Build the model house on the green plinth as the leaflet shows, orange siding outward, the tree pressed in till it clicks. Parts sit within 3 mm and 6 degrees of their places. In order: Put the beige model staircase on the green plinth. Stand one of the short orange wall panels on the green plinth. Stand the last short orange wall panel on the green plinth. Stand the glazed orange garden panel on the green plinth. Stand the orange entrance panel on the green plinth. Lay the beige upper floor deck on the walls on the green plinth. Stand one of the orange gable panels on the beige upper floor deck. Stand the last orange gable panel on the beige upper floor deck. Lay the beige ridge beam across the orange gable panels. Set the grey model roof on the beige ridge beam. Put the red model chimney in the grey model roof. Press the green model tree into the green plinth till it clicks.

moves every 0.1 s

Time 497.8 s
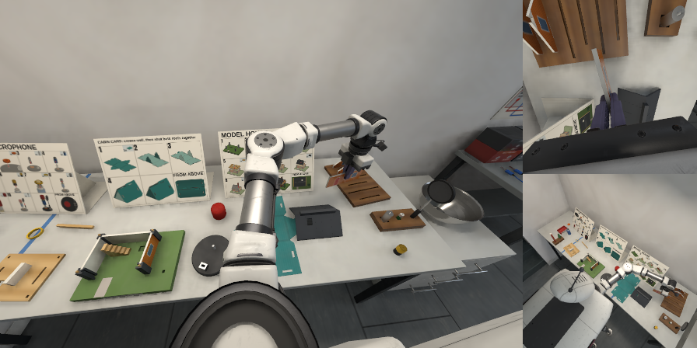C544 R583625373500600500535500406005e505566336

B495545530
B496545530
B496545530
B496543530
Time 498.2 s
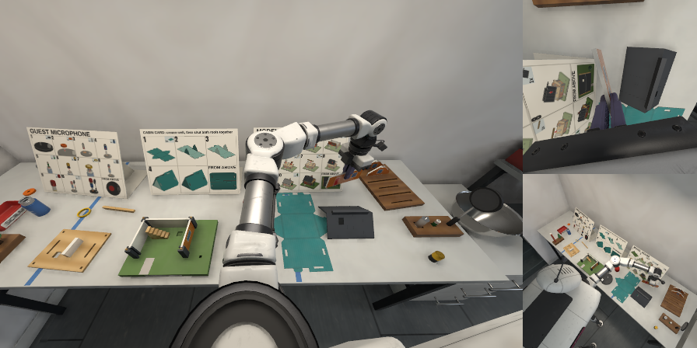C544 R583625373500600500535500406005e505566336

B496541529
B496538526
B497534523
B497530520
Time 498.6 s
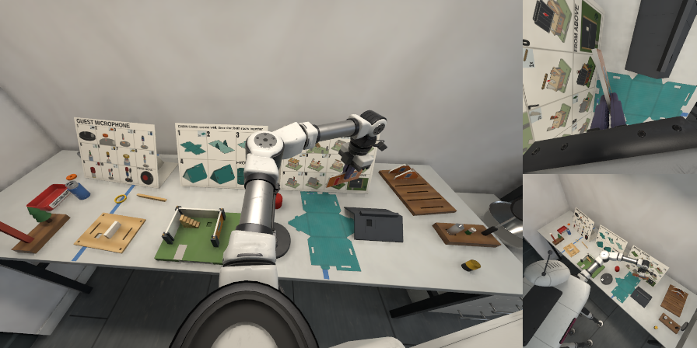C544 R583624373500600500535500406005e504566336

B498525517
B498519513
B499513509
B499507505
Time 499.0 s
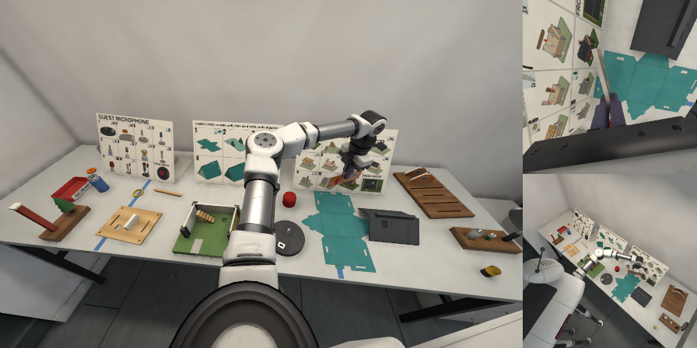C544 R583624373500600500535500406005e501566336

hold
hold
R499500499
R489500496500501500500
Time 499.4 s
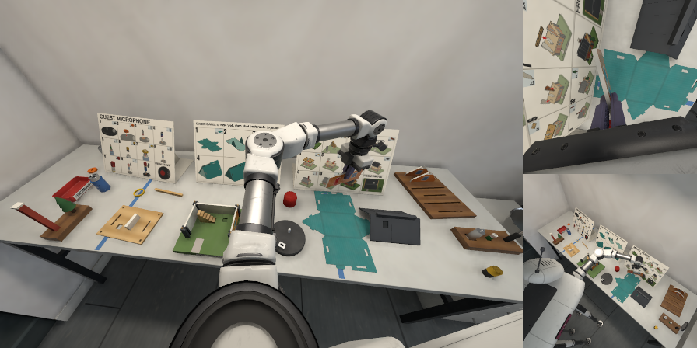C544 R583625373500600500534500406005e501566335

R478500492500502500500
R465499488500503500500
R458499484499504500500
R451500482499505500500
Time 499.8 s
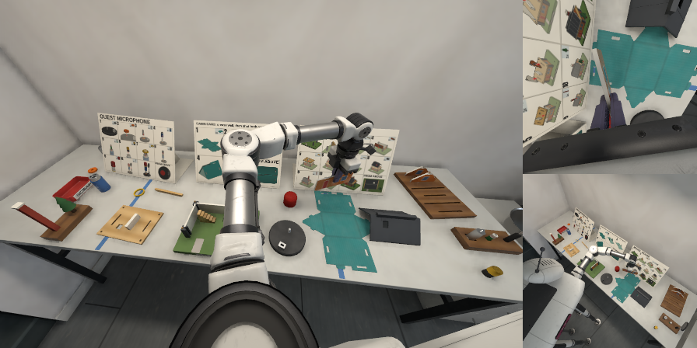C544 R568624368500600500530500405005e487565335

R448500480499505500500
R446500480500505500500
R447500480499505500500
R447500480499506501500
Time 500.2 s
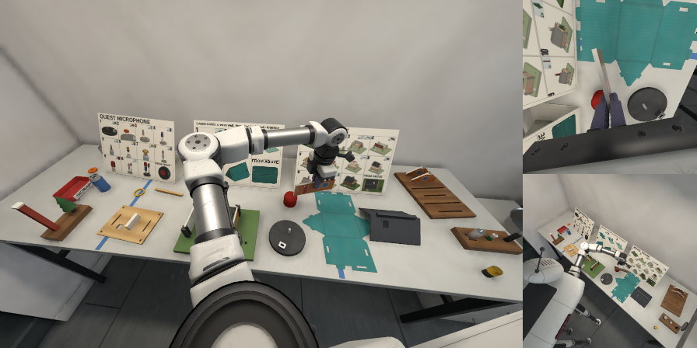C544 R547624360501600500523500403005e464564330

R447500480499506501500
R447499480500505500500
R447499480500505500500
R447500480499505500500
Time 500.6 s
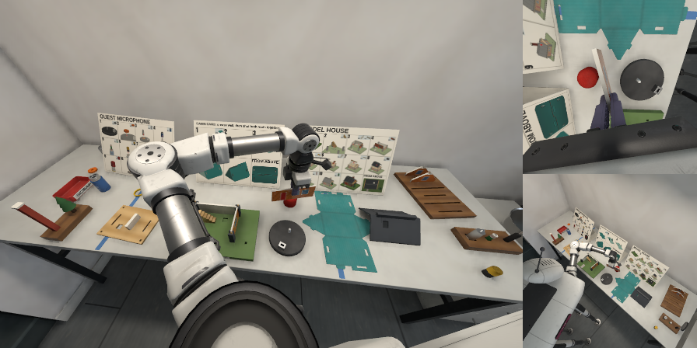C544 R526624351500600501515501401005e444563319

R447500480499505501500e457505465
R447500480499505501500e457507461
R447500480500506500500e459504456
R447500481500506500500e462502453
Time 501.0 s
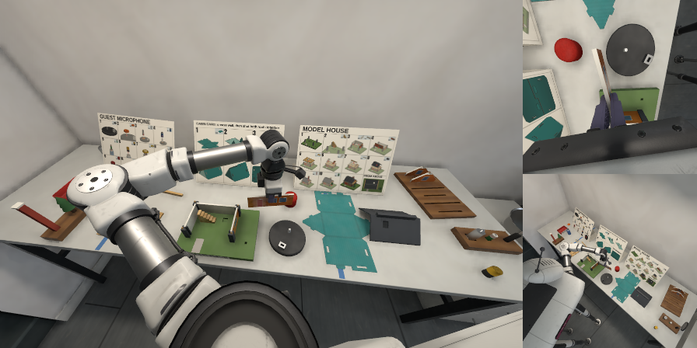C544 R504624343501600501508501400005e426565303

R448499481500505500500e466503451
R448499481499505501500e469506450
R448500480499505501500e473505448
R448500480500505500500
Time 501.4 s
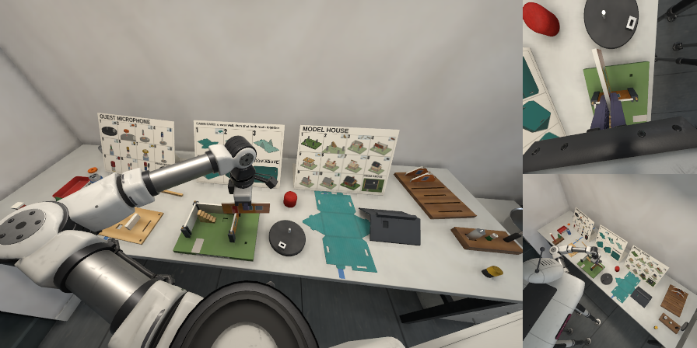C544 R483624335500600500500500400005e413567282

R448500480500505500500
R447500481500505500500
R448500481499505501500
R452503482500505501500
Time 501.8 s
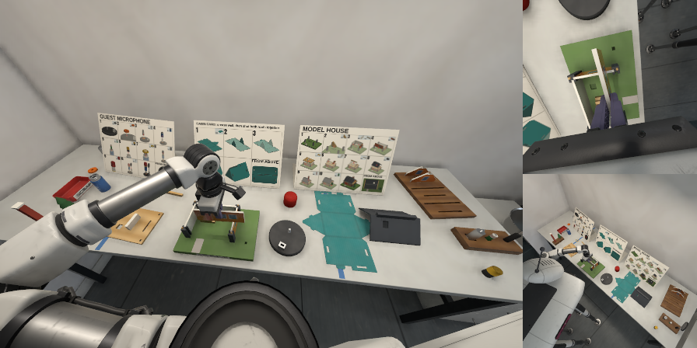C544 R462624327500600500493500400005e407569259

R460507485500504500500
R475514491
R490517497
R499513500
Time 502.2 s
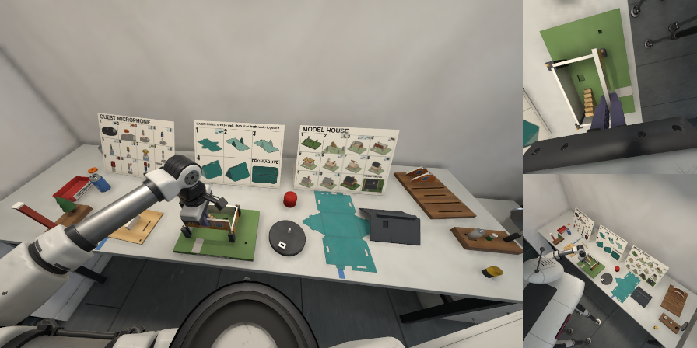C544 R453630324501600500491500400005e405573247

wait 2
R500500500
hold
R497502501
R493506501
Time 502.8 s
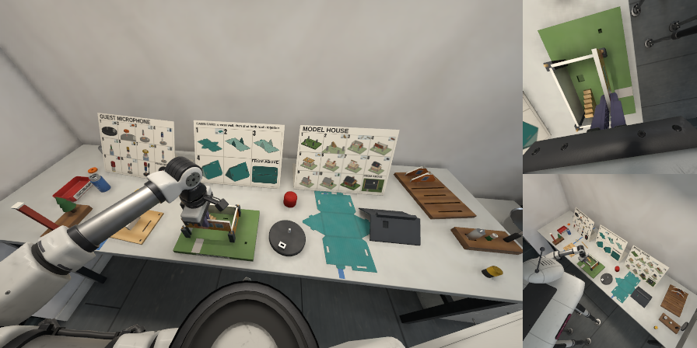C544 R453630324501600500491500400005e405574247

R492509501
R495510501
R499509501
R501508500
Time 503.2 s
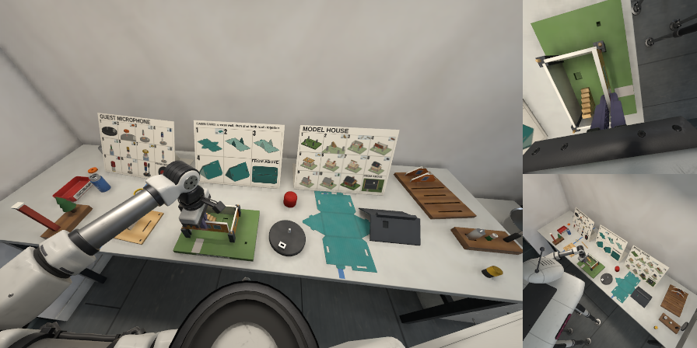C544 R451634325501600500491500400005e405575246

R500506500
hold
R500500500
hold
hold
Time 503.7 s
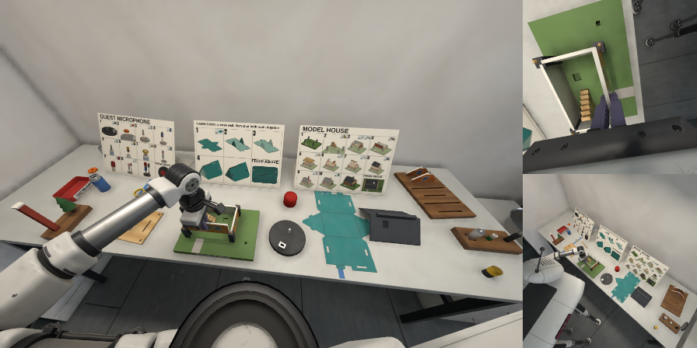C544 R451636324501600500491500400005e405576246

R500512500
R500523500
R500529500
R500526500e501515502
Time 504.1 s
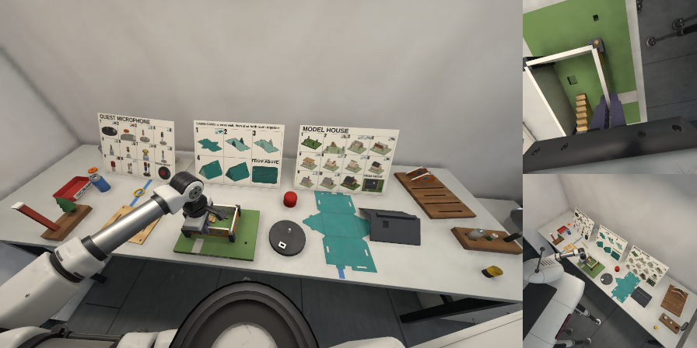C544 R451645324501600500491500400005e405580246

R501519500e501513502
R500512500
hold
R500502500
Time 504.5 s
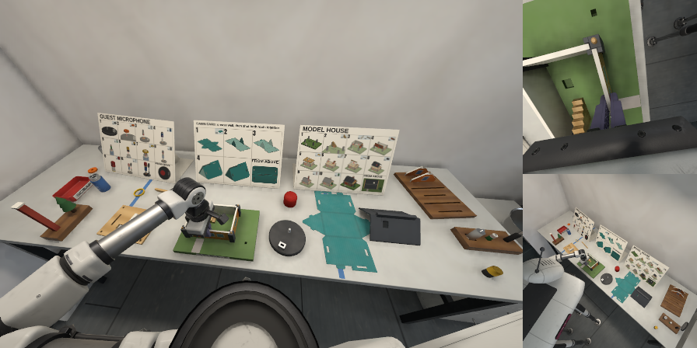C544 R451649325500600500491500400005e405583247

hold
hold
R500501500499500500515
R500501500499500500512
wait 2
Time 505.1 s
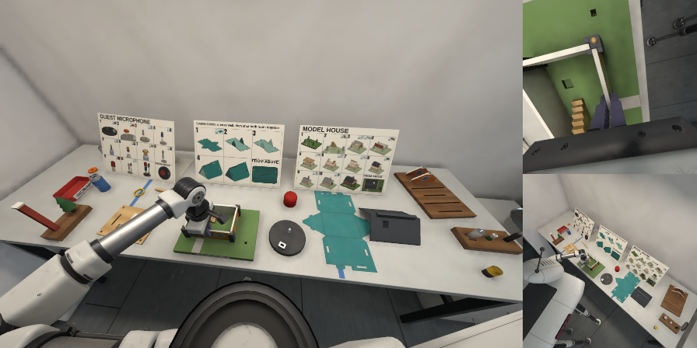C544 R451649325500600499491499400005e405583247

hold
hold
hold
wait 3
R500488500
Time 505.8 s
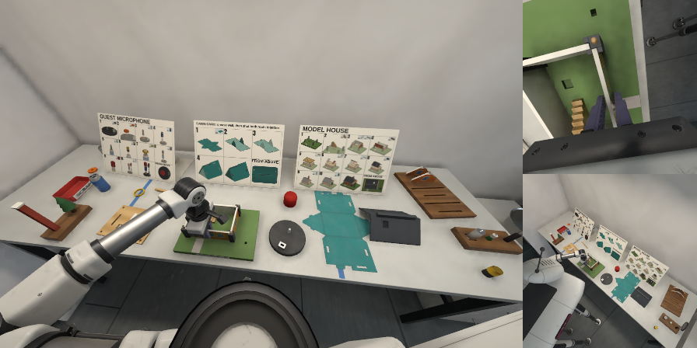C544 R451649325500600499491499400017e405583247

R499475500500500500518
R494465501501497500500
R487465502500492500500
R476474505500486500500
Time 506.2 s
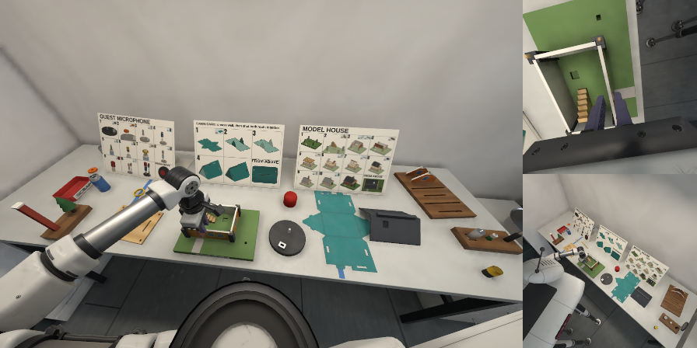C544 R449637325500600500495500400017e405577246

R467487508500482500500
R461497508500480500500
R459500508500480500500e500503492
R459500508500480500500
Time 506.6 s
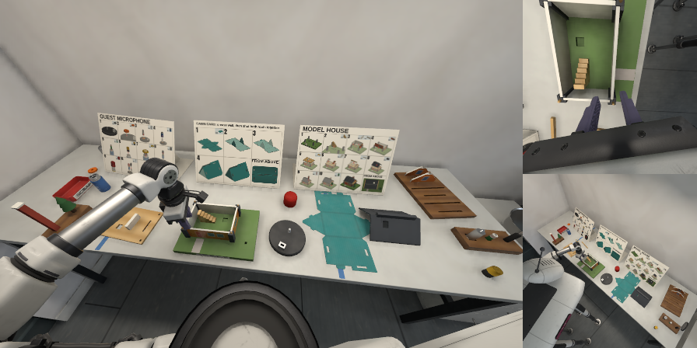C544 R436634327501600500518500402035e405575242

R459500509500480501500
R459501508500480501500
R459500509500480501500
R459500508500480500500
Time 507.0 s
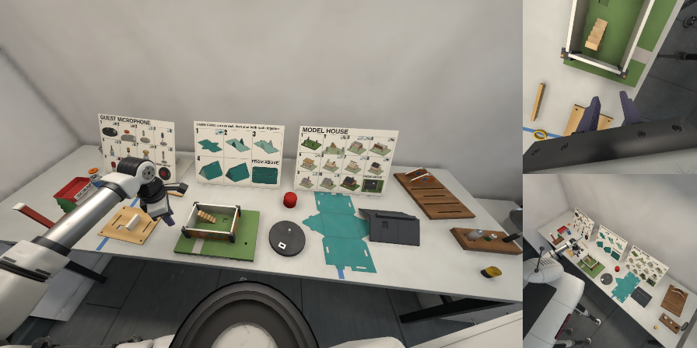C544 R417635331501600500548499412035e405576242

R460500508500480501500
R459500508500480501500
R459500509500480501500
R459500509501480500500
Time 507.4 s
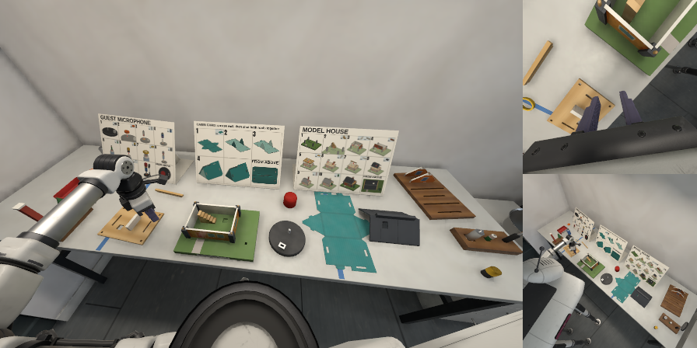C544 R403635334500600499568499427035e405576244

R460500508501480500500
R459500508500480501500
R460500509500480501500
R460503508500480501500
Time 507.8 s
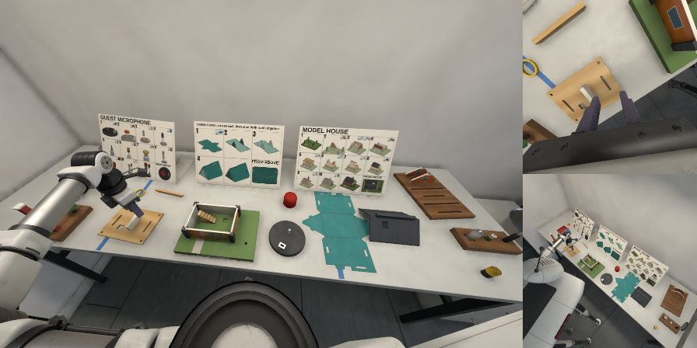C544 R384635338501600500588499452035e405576250

R462508508500480501500
R468515507500481501500
R475521506500483501500
R485524503501490500500
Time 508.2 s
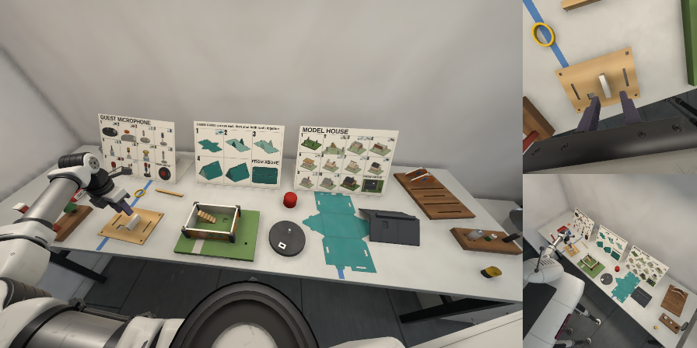C544 R372639340500600500597500475035e406578257

R494524501501496500500
R499516500e500511499
R500506500500500501500e500505499
R500500500e500501499
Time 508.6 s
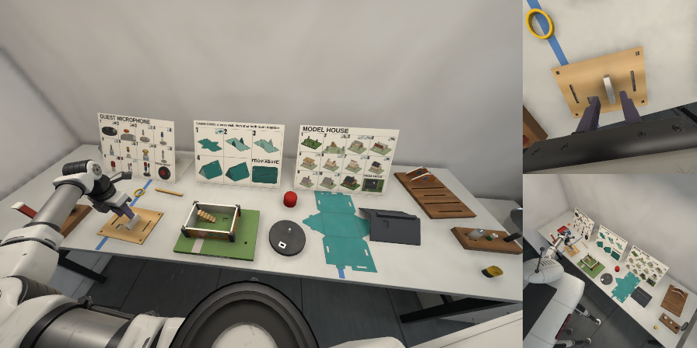C544 R370646340500600500598500481035e406581258

Re500501500
hold
hold
hold
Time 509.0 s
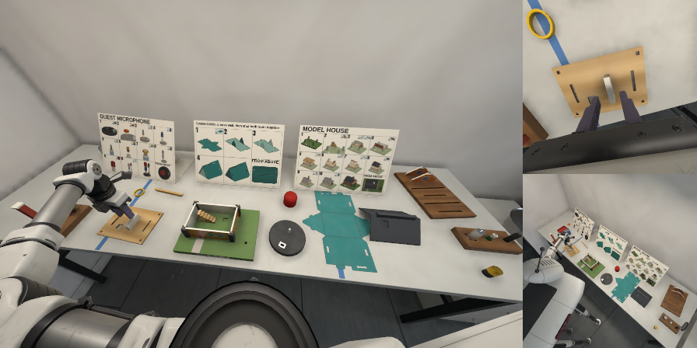C544 R370645340500600500598500481035e406582258

R500509501
R500519501499500500493
R500525501
R500524501500500500491
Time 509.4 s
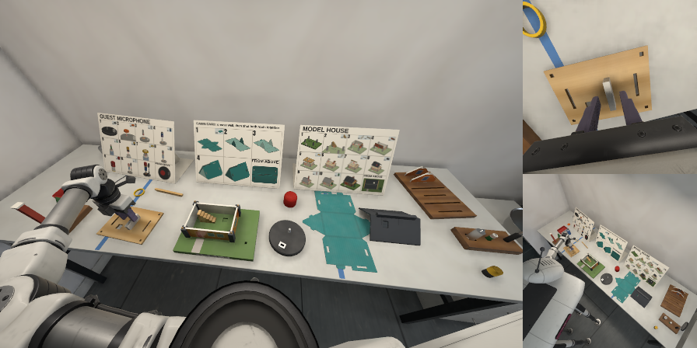C544 R369653341500600499598500481032e406585259

R500523500
R500520500
R500512500
hold
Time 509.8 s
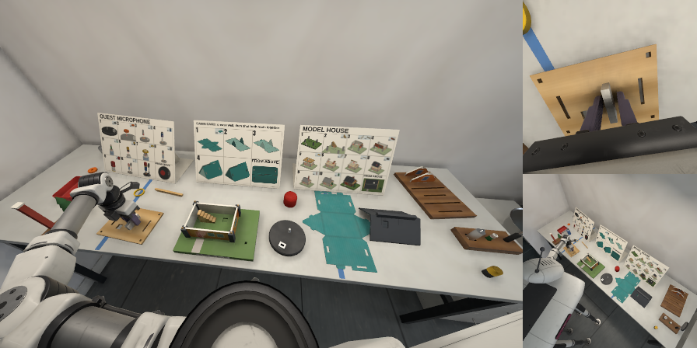C544 R370659341500600500598500481026e407589260

hold
R499499500500500500474
hold
R500500500
hold
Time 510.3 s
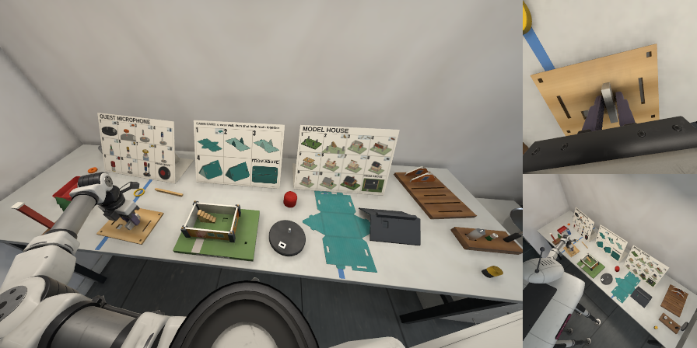C544 R369659341500600500598500481015e407589260

hold
hold
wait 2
R500493500
R500486500
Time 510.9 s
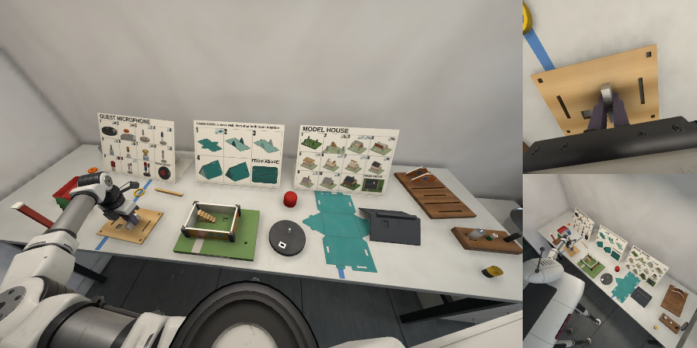C544 R370658341500600500598500481011e407588259

R500479500
R500478500
R500479500
R500483500
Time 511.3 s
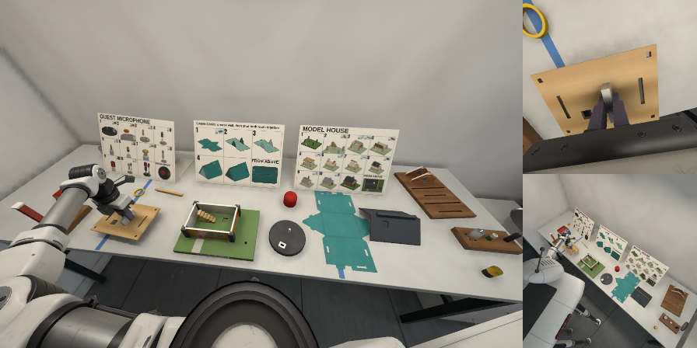C544 R370650341500600500598500481011e406584259

R500490500
hold
hold
hold
R503497500500504500500
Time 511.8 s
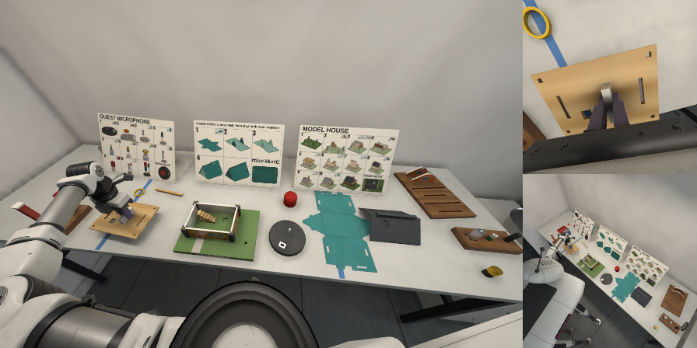C544 R370648341500600500598500480011e406583259

R506494500500509500500
R510490500500514500500
R512487500500517500500
R514486501500519500500
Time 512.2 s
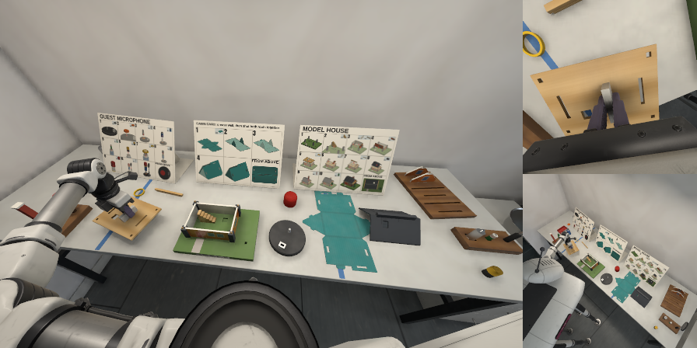C544 R374644341500600500592500461011e406581257

R514486501500519500500
R514486500500520500500
R514485500500520500500
R514485500500520500500
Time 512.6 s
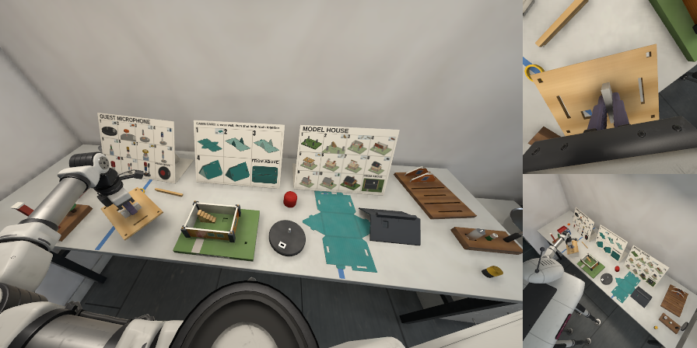C544 R379638341500600500578500437011e406578255

R515486501500520500500
R515486501500521500500
R515487500499520500500
R515489500499520500500
